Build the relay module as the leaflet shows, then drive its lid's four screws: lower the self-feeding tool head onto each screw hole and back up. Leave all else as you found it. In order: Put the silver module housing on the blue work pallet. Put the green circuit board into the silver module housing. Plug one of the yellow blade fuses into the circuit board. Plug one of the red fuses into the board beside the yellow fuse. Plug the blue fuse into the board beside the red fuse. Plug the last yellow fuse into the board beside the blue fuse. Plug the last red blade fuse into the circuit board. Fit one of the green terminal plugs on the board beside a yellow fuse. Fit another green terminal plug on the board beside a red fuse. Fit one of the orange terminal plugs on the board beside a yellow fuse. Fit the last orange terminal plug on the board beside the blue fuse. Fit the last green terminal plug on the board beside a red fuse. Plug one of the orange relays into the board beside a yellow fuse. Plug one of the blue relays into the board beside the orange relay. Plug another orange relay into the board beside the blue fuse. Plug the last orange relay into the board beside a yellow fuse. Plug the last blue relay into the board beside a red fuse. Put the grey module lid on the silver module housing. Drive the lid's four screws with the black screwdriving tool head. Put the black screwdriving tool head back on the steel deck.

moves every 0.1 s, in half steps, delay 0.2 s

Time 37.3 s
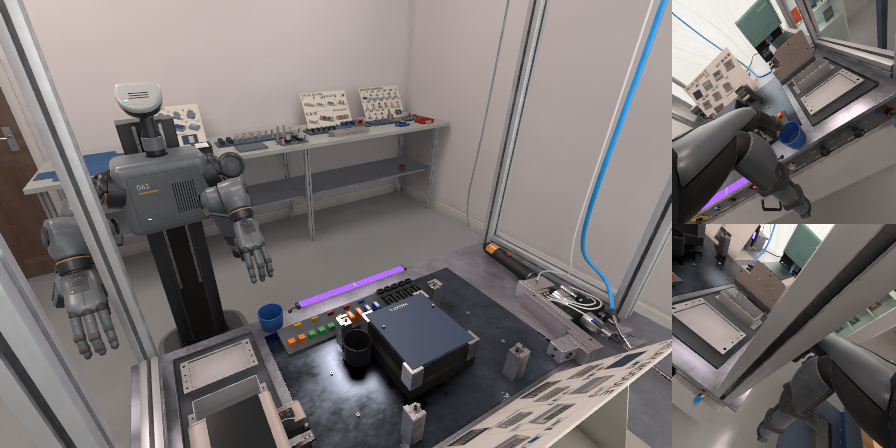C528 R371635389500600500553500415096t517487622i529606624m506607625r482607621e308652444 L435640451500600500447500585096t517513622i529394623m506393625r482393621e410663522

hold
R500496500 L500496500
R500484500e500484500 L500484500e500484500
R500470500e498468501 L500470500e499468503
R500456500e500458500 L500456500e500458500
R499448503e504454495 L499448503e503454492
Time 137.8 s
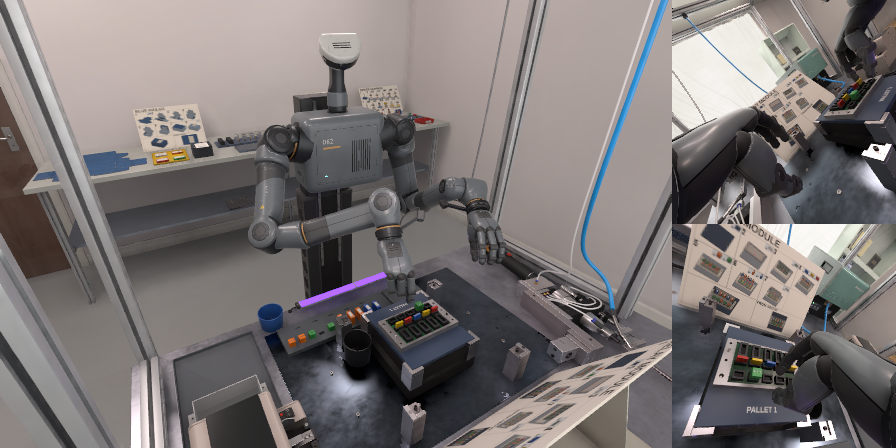C528 R535635414513599498504498400008t516529623i525564625m506544569r487541562e446620462 L595632446498588453501547588055t517489624i527418625m506417625r484416621e569640563

R400500516507502474500m500501502
R400506516508504473500
R406522515508504476500
R413540514507504478500
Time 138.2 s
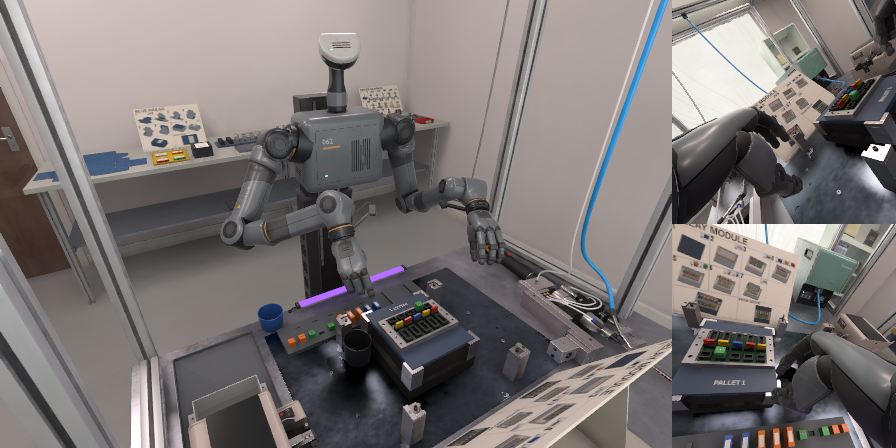C528 R513634417533594503502502400008t516529623i525564625m506544574r487540566e422625477 L594632446498588453501547588055t517489624i527418625m506417625r484416621e569640563

R429562510504502482500
R449578506504502487500e465496579
R471586504503502492500e484500556
R488582502
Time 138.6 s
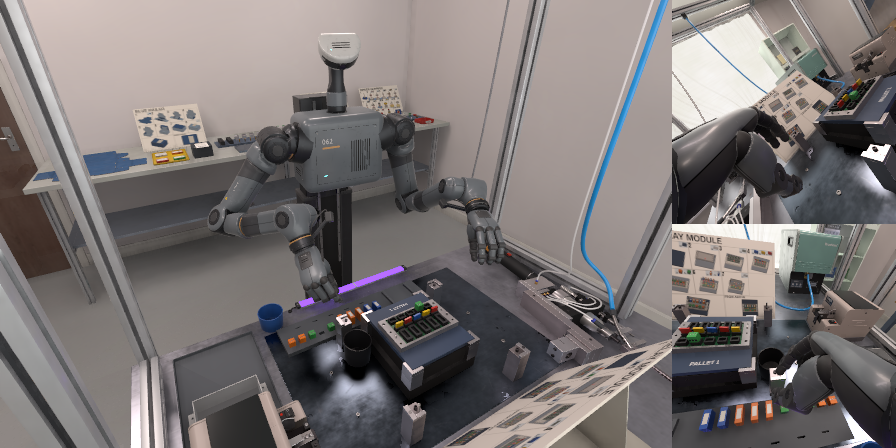C528 R494642420548587506501507400009t516529623i525564625m506544575r487540566e406625500 L594632446498588453501547588055t517489624i527418625m506417625r484416621e569640563

R496564502
R498542501
R501522502
R500506500
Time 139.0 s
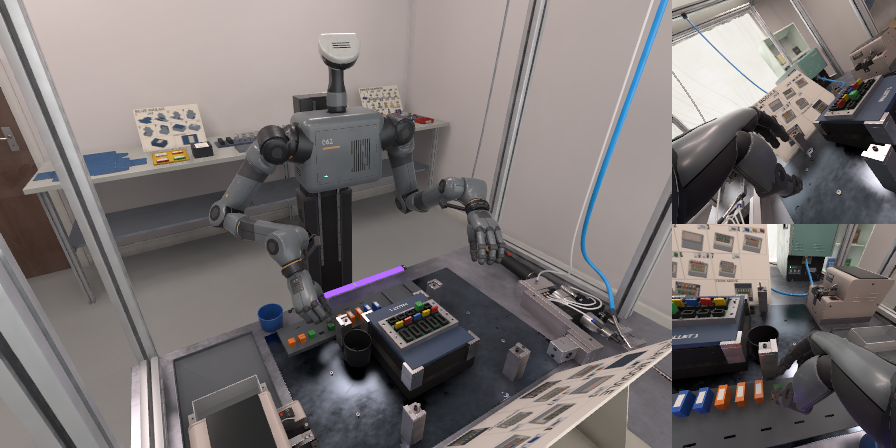C528 R490659420552585507500508400009t516529623i525564625m506544575r487540566e405626509 L594632446498588453501547588055t517489624i527418625m506417625r484416621e569640563

hold
hold
R501510497502502499500t500498500i500502500
R502520495
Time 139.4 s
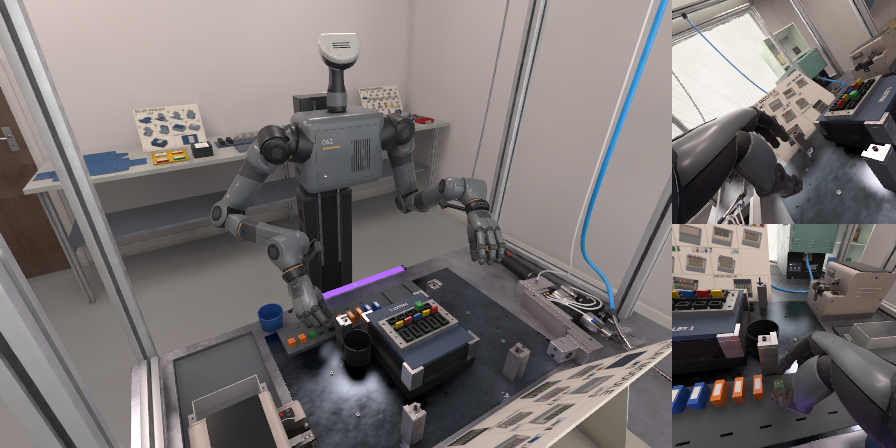C528 R490662421552585507500508400009t516529623i525564625m506544575r487540566e405627510 L594632446498588453501547588055t517489624i527418625m506417625r484416621e569640563

R503522496500502500500i500501500
R502518499
R500510500
hold
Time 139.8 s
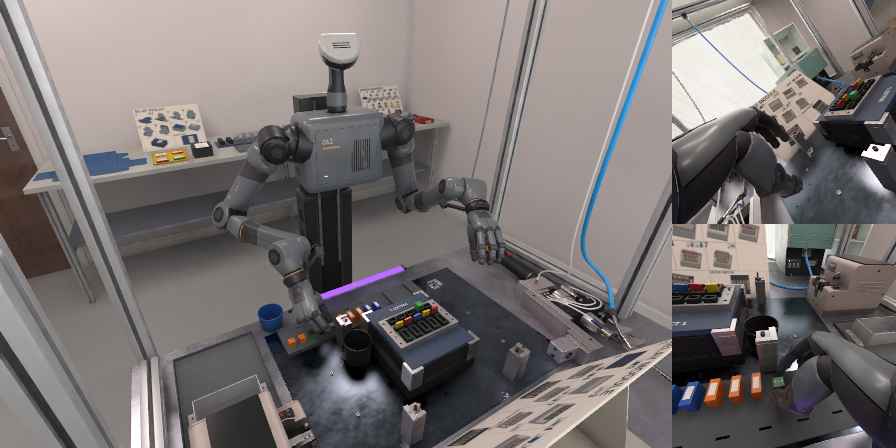C528 R491665420552585507499509400011t516527623i525566625m506544575r487540566e407628510 L594632446498588453501547588055t517489624i527418625m506417625r484416621e569640563

hold
Rr500500501
Rt501503500i500497500
Rt501505500i500495500
Ri499495500
Rt500504500i500495500
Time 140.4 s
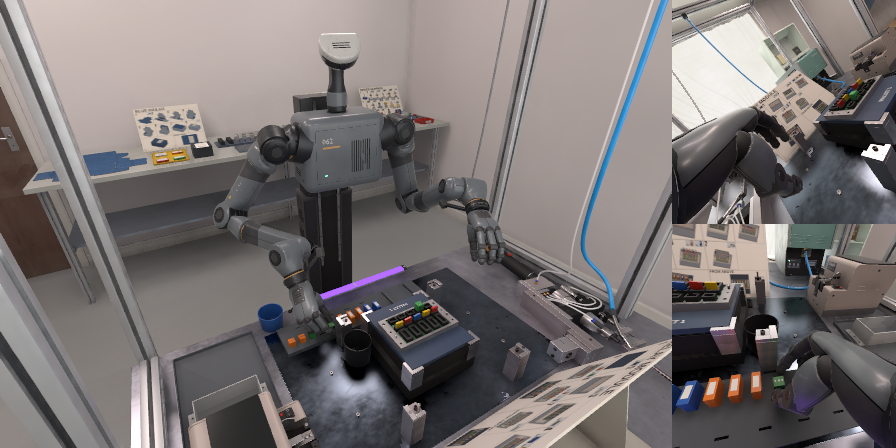C528 R491666420552585506499508400011t516527623i525565625m506544575r487540567e407628510 L594632446498588453501547588055t517489624i527418625m506417625r484416621e569640563

Rt500503500i500495500
Ri500496499
Rt501509497i499491496m500500498r500501498
Rt502516494i499485493m500500497r500500497
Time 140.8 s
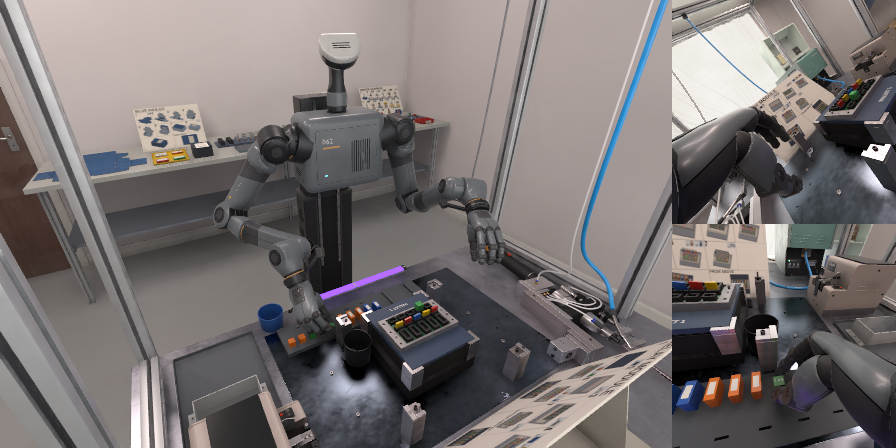C528 R491666420552585506499508400004t517531624i525560625m506544575r487540567e407628510 L594632446498588453501547588055t517489624i527418625m506417625r484416621e569640563

Rt502518494i499484493
Rm500500497r500500497
R500502500m500500497r500500497
R500492500m500500497r500500497
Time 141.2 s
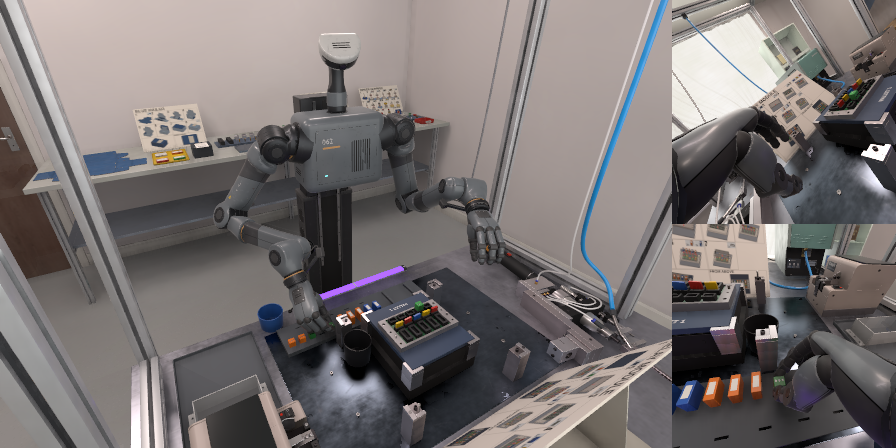C528 R491666420552585506499508400002t516533623i524558624m506544572r487540565e407628510 L594632446498588453501547588055t517489624i527418625m506417625r484416621e569640563

R500478500m500500497r500500497
R502456499t504512497i499490497m500500497r500500497
R507436496t504507498i500494498m500500497
R522422491m500500497r500501497
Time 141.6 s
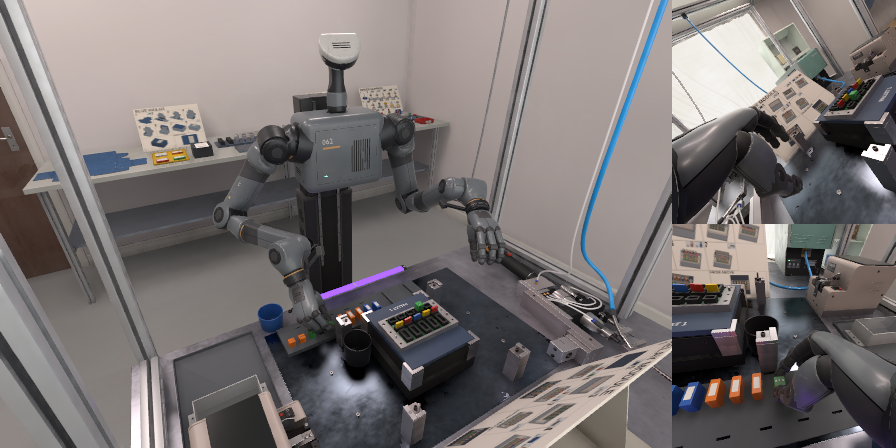C528 R491664420552585507499509400001t515533623i524558624m506544569r487540561e407628510 L594632446498588453501547588055t517489624i527418625m506417625r484416621e569640563

R540414486m500500497e514498441
R560426480t501507498m500501498
R577444475t501508498i499492497r500501499
R589460472t501510497i499490496r500502499
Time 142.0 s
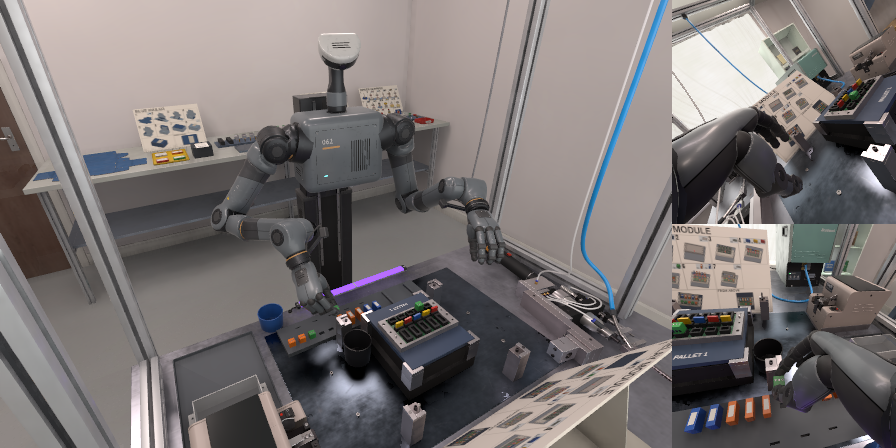C528 R495647418552585506499508400003t517532623i525559625m506544565r487541557e408627501 L594632446498588453501547588055t517489624i527418625m506417625r484416621e569640563

R593474471500498500500t502512497i499489496
R595482470t503514496i499487496
R593486471t503516495i499486495
R581496473t503517494i498484493
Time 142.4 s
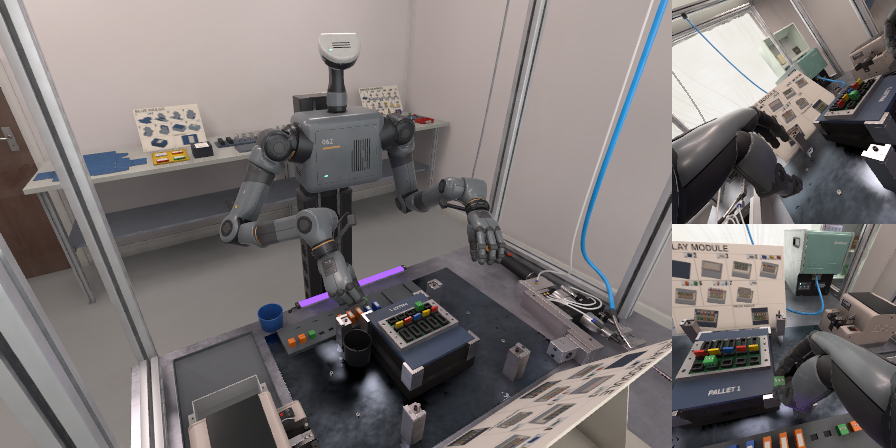C528 R514638412552585507499509400003t516532623i524558624m506545564r486543556e422629484 L594632446498588453501547588055t517489624i527418625m506417625r484416621e569640563

R561508479
R535516489t504518494i499483493
R512516496
R500510500t504515496i499486495
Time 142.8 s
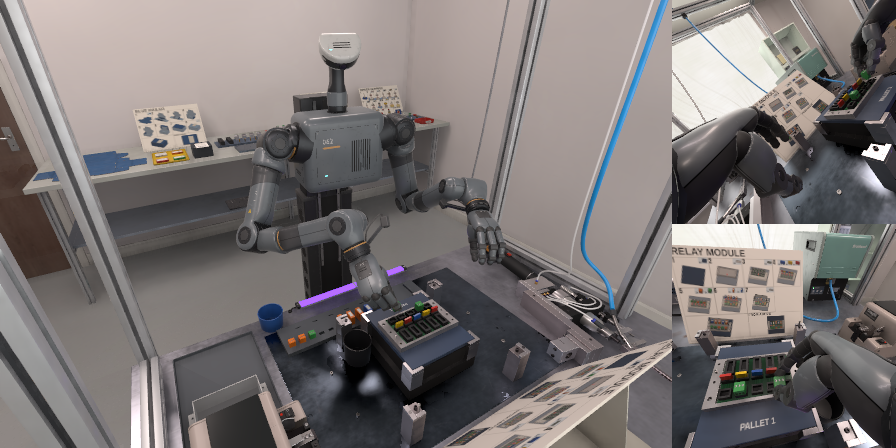C528 R532637406551585508500509400002t516533623i524558624m506545564r486543556e437629474 L595632446498588453501547588055t517489624i527418625m506417625r484416621e569640563

Rt504510498i499491497m500500499
Rt503508498i499492497
Rt503508498
R500500500500498500500
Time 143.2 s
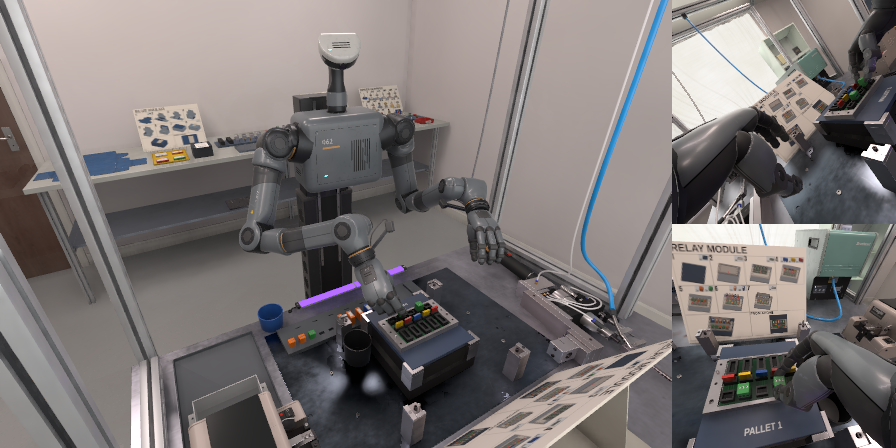C528 R533640406552585507500509400002t516533623i524558625m506545563r486543556e438629474 L594632446498588453501547588055t517489624i527418625m506417625r484416621e569640563

R502500499502494504500
R504498498505492504500
R504498498504494503500
hold
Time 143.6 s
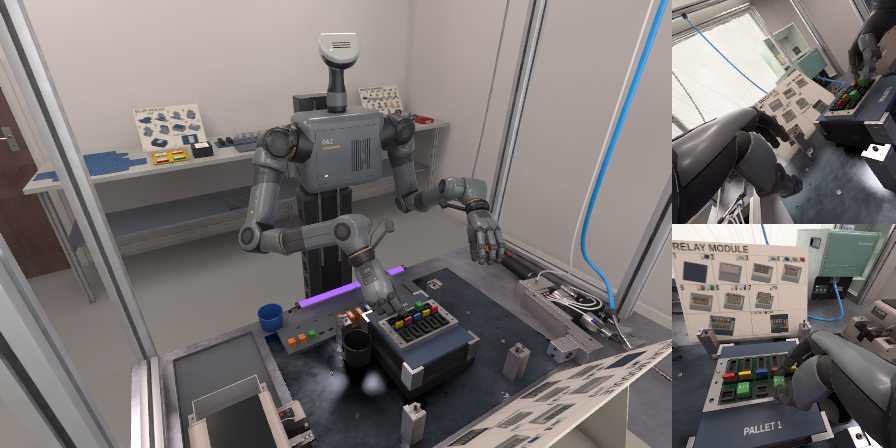C528 R534640406551586509502509400003t517532624i525558625m506545563r486543556e438629474 L594632446498588453501547588055t517489624i527418625m506417625r484416621e569640563

hold
hold
R500500500499496503500
R500502500497492504500
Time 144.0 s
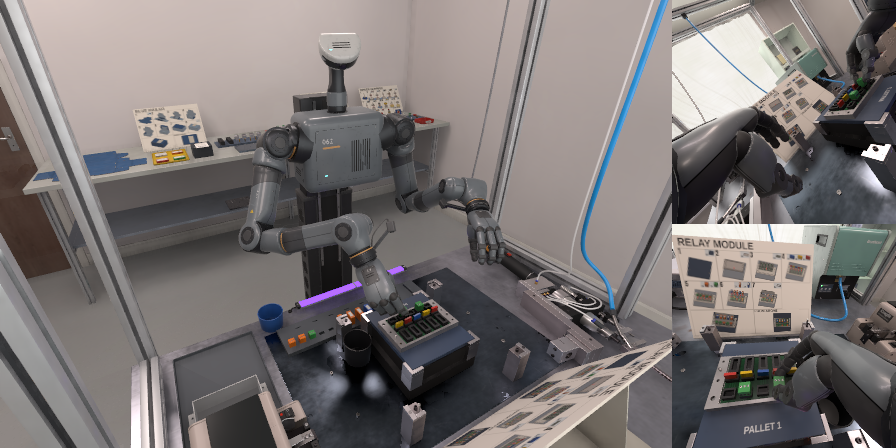C528 R534640406549586511504511401003t517532624i525558625m506545563r486543556e438628472 L594632446498588453501547588055t517489624i527418625m506417625r484416621e569640563

R500504500
R500506500
Re495496496
hold
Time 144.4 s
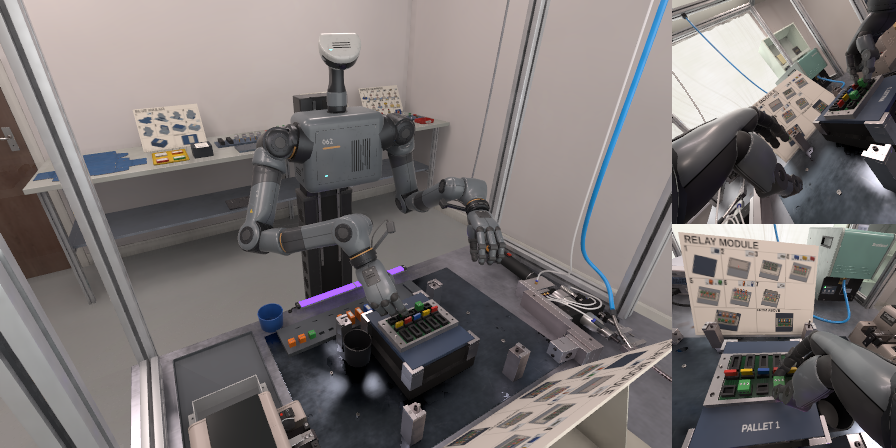C528 R534640406548587512507510401003t517532624i525558625m506545563r486543556e438627472 L594632446498588453501547588055t517489624i527418625m506417625r484416621e569640563

hold
hold
R500504500
R500512500502498499500
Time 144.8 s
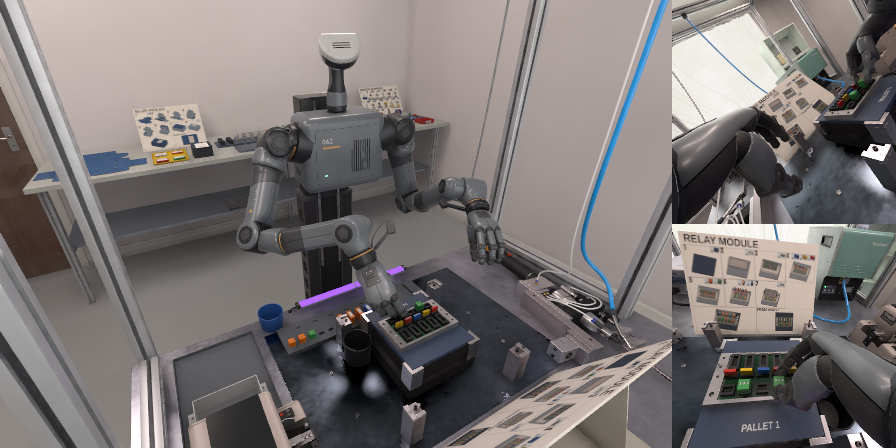C528 R534641406548587512507510401003t517532624i525558625m506545563r486543556e437627471 L594632446498588453501547588055t517489624i527418625m506417625r484416621e569640563

R500516500
R500516500
R500516500t502511497i499491497m500500501
Rt502513496i499489496
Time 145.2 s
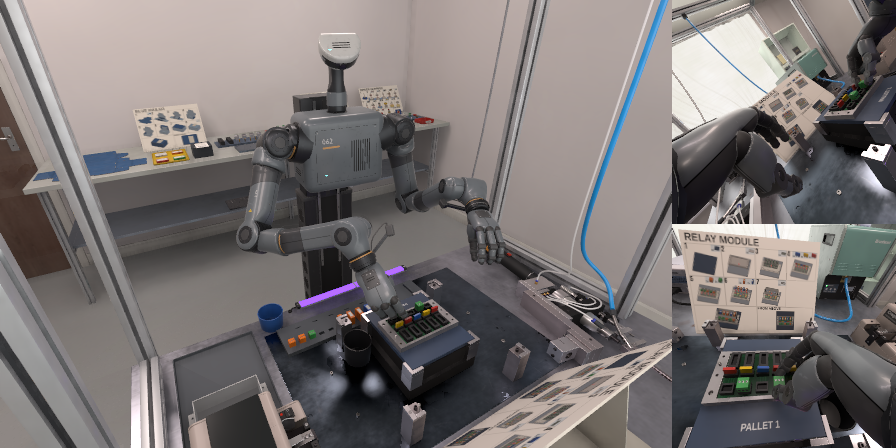C528 R534642406548587513508510401003t517532624i524558625m506545563r486543556e437627472 L594632446498588453501547588055t517489624i527418625m506417625r484416621e569640563

Rt502515495i499488495
Rt502516495i499486495
Rt502513496i499489496
R500510500t501504499i500496499
R500504500t500499500i500501500
R500502500t500498500i500501500
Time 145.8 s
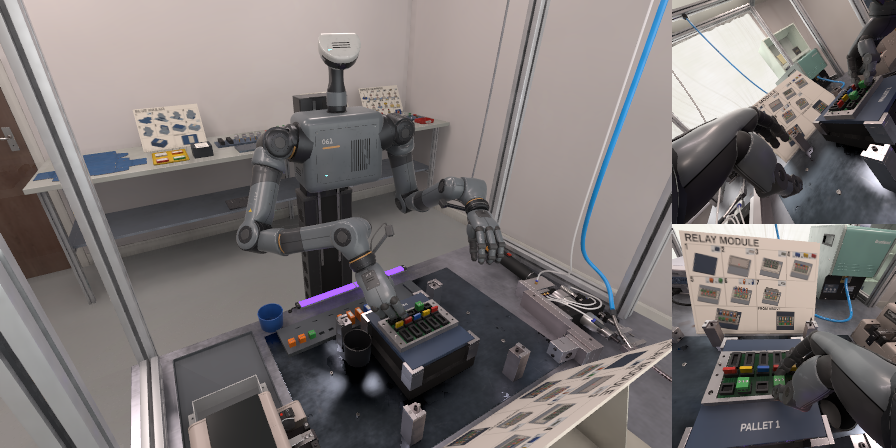C528 R534642406548587513508510401002t517533623i524558625m506545564r486543556e437627472 L594632446498588453501547588055t517489624i527418625m506417625r484416621e569640563

R500498500t500498500i500502500
R500494500t500498500i500503500
R500486500t500498500i500503500
R500472500i500503500
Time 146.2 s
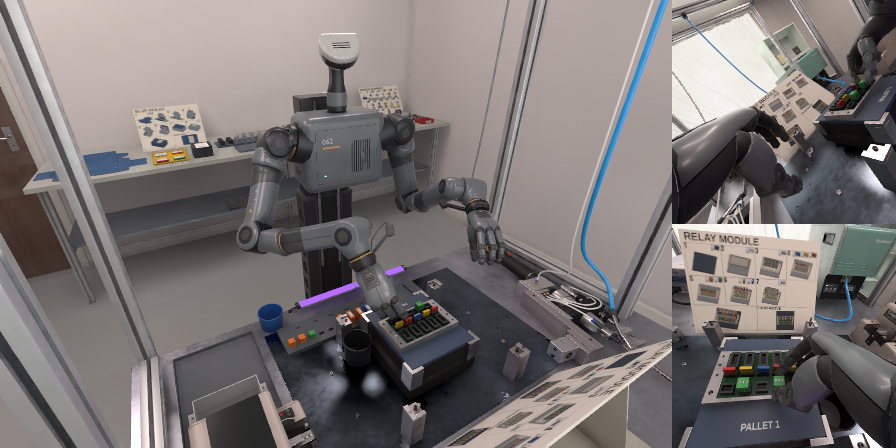C528 R534642406548587513508510401006t517530623i525560625m506545564r486543556e437627472 L594632446498588453501547588055t517489624i527418625m506417625r484416621e569640563

R496466500498500501500m500500501r500499501
R471482501497500506500i500502500m500499505r500499505
R443502503498498513500m500500506
R420512502496498518500m500500506r500499505
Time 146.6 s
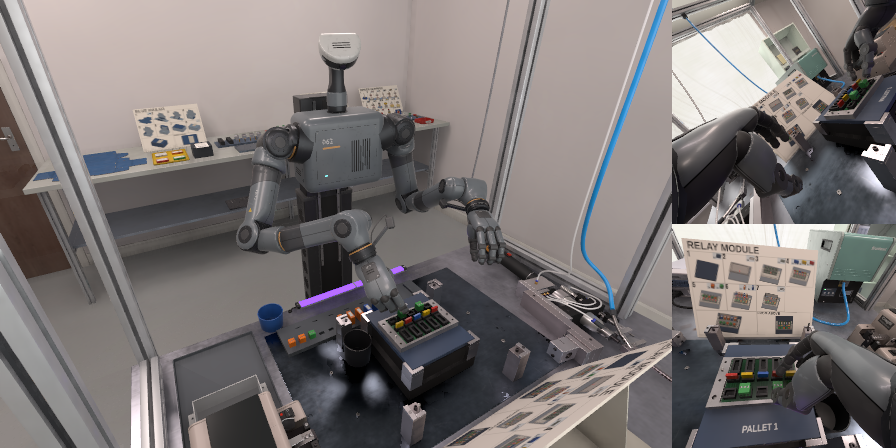C528 R533636405547587512508510401009t517529623i525563625m506545564r486543557e437626470 L594632446498588453501547588055t517489624i527418625m506417625r484416621e569640563

R409514503494498519500m500500506r500499505
R406516506494498519500r500499505
R406516506495498521500m500499503r500499504e433482524
R408518505495498521500e435478523
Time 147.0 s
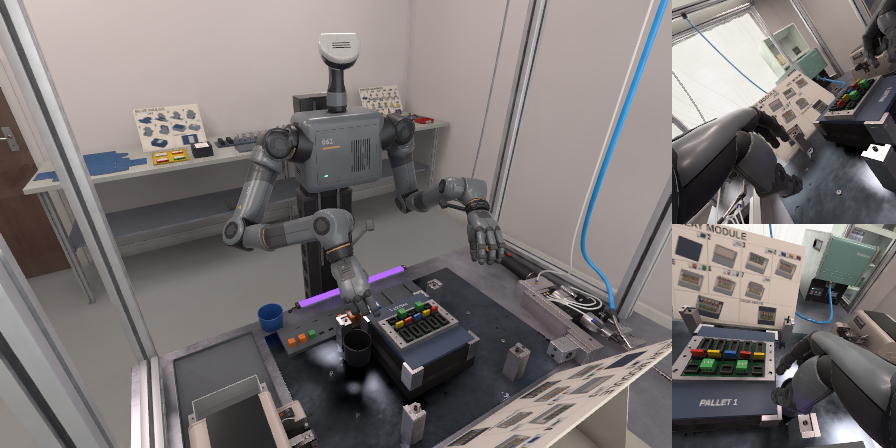C528 R514639406535593509508507401009t517528623i525564625m506544572r487541564e427625473 L594632446498588453501547588055t517489624i527418625m506417625r484416621e569640563

R408520505495498521500m500500501e439478530
R407522504495498521500e442478532
R409524503495498521500e446476535
R411530502495500521500e450476538
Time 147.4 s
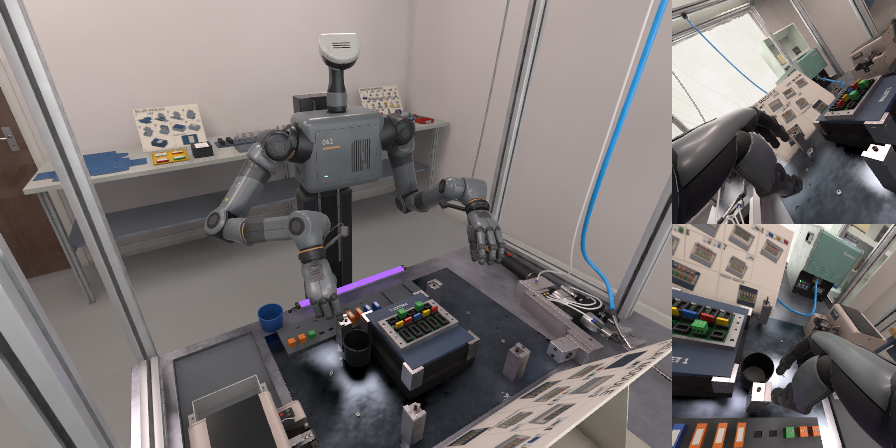C528 R493643407521598505509504400009t517528623i525564625m506544574r487540567e412621480 L594632446498588453501547588055t517489624i527418625m506417625r484416621e569640563

R415534502494500519500
R427544502496498518500
R440550502496498513500
R462548502497500508500
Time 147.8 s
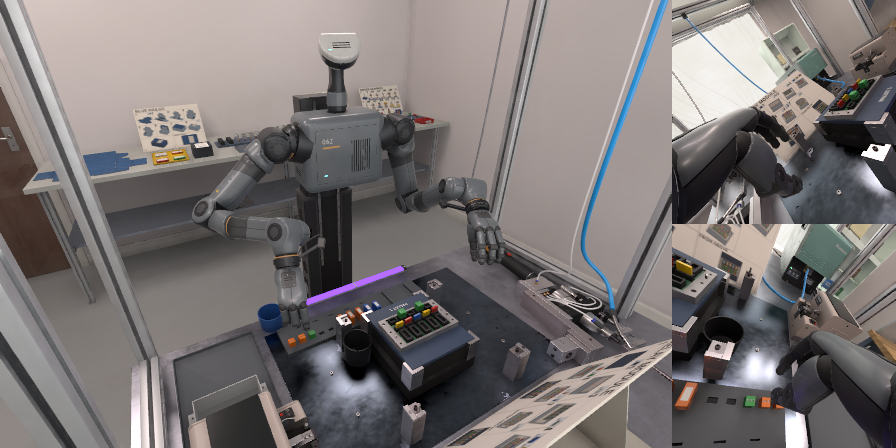C528 R473651407506600501509501400009t517528623i525564625m506544575r487540567e401616488 L594632446498588453501547588055t517489624i527418625m506417625r484416621e569640563

R482538500
R496520500
hold
R500500500
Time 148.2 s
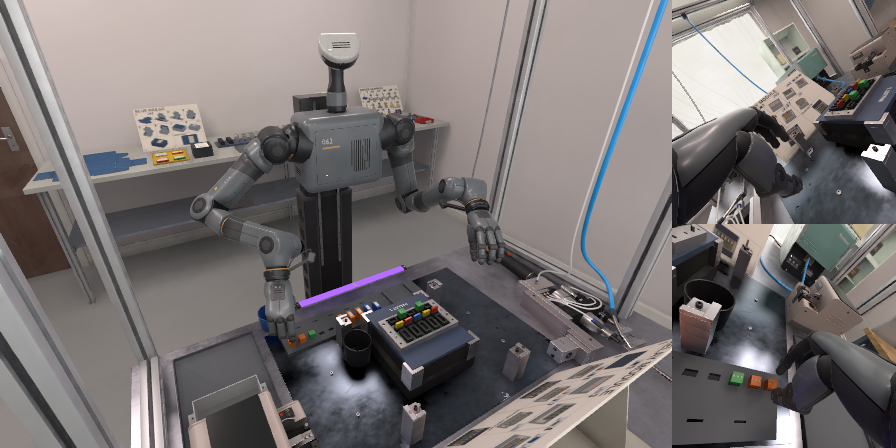C528 R466660407501600500510500400009t517528623i525564625m506544575r487540567e397615494 L594632446498588453501547588055t517489624i527418625m506417625r484416621e569640563

R500500500
R500502500
R501512497499500503500
R503522496499498503500
R503522496
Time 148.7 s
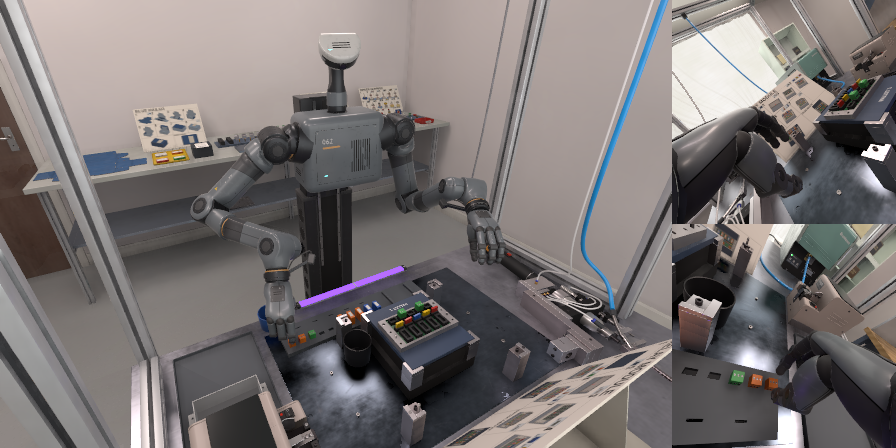C528 R466661407500600500510500400009t517528623i525564625m506544575r487540567e398615494 L594632446498588453501547588055t517489624i527418625m506417625r484416621e569640563

R501518497
hold
R500502500
hold
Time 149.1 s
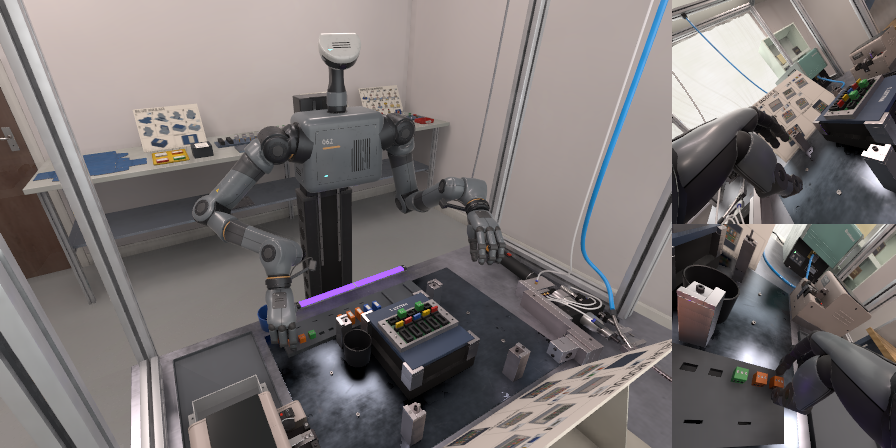C528 R466665406499600500511500401009t517528623i525564625m506544575r487540567e399616494 L594632446498588453501547588055t517489624i527418625m506417625r484416621e569640563

hold
Rt500505500i500496500
hold
Ri500496500
Ri499496500
Rt501503499i500497499
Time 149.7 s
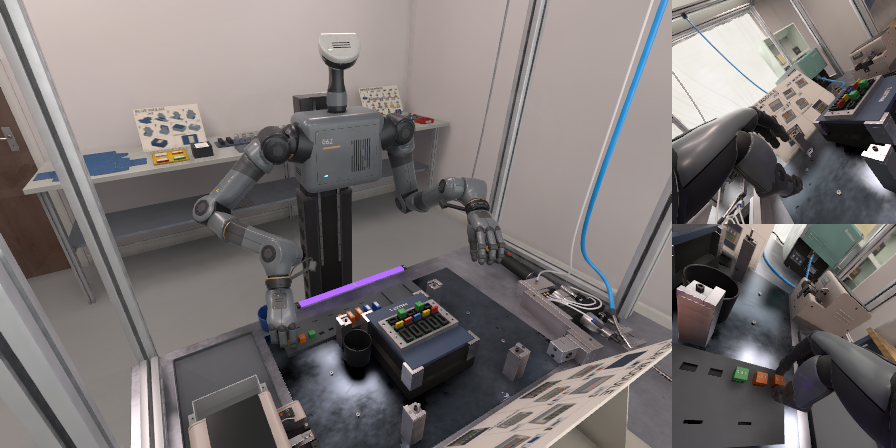C528 R466665406500600500511500401004t517532624i525561625m506544575r487540567e399616494 L594632446498588453501547588055t517489624i527418625m506417625r484416621e569640563

Rt501510497i499491497m500500498r500500498
Rt502517495i499485494m500500497r500500497
Rt502517494i499484493
Rt503518494i499484493m500500497r500500497
